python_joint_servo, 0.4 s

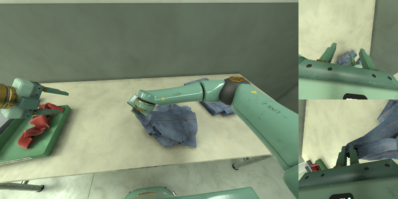R joints 87 17 -100 102 -156 75 112, 511 34 933, 50 28 -82, -44 -73 -52, 10. L joints 54 89 -41 129 108 -65 -68, 445 315 1087, 52 -37 -77, 62 -45 64, 66. Torso joints 339. Base. Head -6 46. Camera 146 -8 1377, 69 -7 -72, -10 -99 0
right.servo_j([1.516, 0.296, -1.740, 1.782, -2.718, 1.307, 1.959])
right.gripper.move(0.010)
left.servo_j([0.947, 1.547, -0.715, 2.246, 1.881, -1.143, -1.179])
left.gripper.move(0.066)
torso.move(0.339)
base.move(0.000, 0.000, 0.000)
head.move(-0.100, 0.800)

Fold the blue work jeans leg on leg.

right.servo_j([1.515, 0.296, -1.739, 1.778, -2.717, 1.304, 1.957])
right.gripper.move(0.056)
head.move(-0.100, 0.799)
